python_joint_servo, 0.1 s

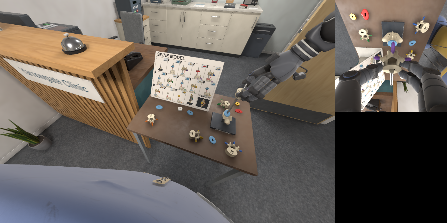R joints 126 49 -106 126 -59 30 -6, 597 -106 258, -2 41 -91, -100 -6 0, 40, tips 0 -33 176, 15 30 178, -15 31 178. Torso joints 525. Base. Camera 124 27 575, 57 27 -78, 43 -90 -1
arm.servo_j([2.195, 0.858, -1.857, 2.204, -1.036, 0.526, -0.107])
arm.gripper.move(0.040)
arm.move_thumb(0.000, -0.033, 0.176)
arm.move_index(0.015, 0.030, 0.178)
arm.move_middle(-0.015, 0.031, 0.178)
torso.move(0.525)
base.move(0.000, 0.000, 0.000)

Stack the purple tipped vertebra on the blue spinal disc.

arm.servo_j([2.188, 0.858, -1.859, 2.207, -1.034, 0.518, -0.108])
arm.gripper.move(0.026)
arm.move_thumb(0.000, -0.021, 0.173)
arm.move_index(0.015, 0.021, 0.176)
arm.move_middle(-0.015, 0.021, 0.176)
